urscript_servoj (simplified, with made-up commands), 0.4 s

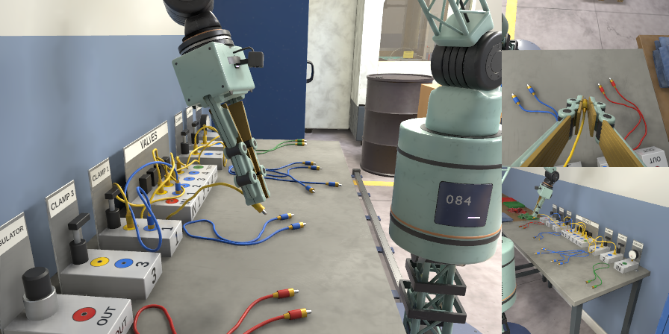R joints 53 37 108 26 49 27, 523 -473 999, 16 35 -92, 98 -19 10, 12. Torso joints 155. Camera 1160 -372 1249, -94 -16 -31, -17 99 -1
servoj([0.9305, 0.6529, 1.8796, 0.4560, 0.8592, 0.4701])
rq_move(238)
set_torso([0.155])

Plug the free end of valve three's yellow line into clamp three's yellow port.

servoj([0.8389, 0.6091, 1.8667, 0.1746, 0.6344, 0.6987])
rq_move(255)
